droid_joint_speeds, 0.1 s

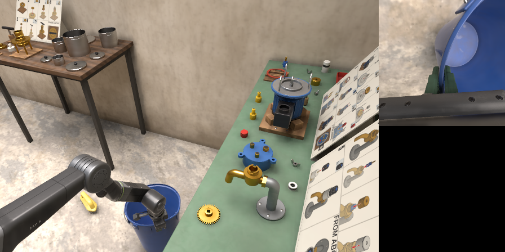R joints -11 110 30 10 37 29, 681 83 266, 5 11 -99, 42 90 12, 8. Torso joints 320. Base. Camera 258 -601 1459, 55 56 -61, 68 -73 -6

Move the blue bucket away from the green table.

[-0.01, -0.07, 0.10, 0.01, -0.03, 0.00, 0.99, 0.000, 0.000, 0.000, 0.00]
